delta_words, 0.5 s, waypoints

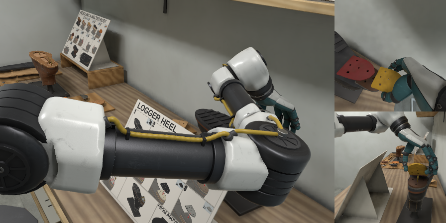R 293 402 714, 7 99 -12, 88 0 48, 62, tips 14 8 124, 23 89 126, 3 81 125, -13 107 121, -28 104 102. Base. Camera 658, 2 44 90, 100 -4 0

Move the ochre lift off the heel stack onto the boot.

R left 2 up 15 away 2 close 14t500505500i500496500m500500500r500500500l500500500 B500500500
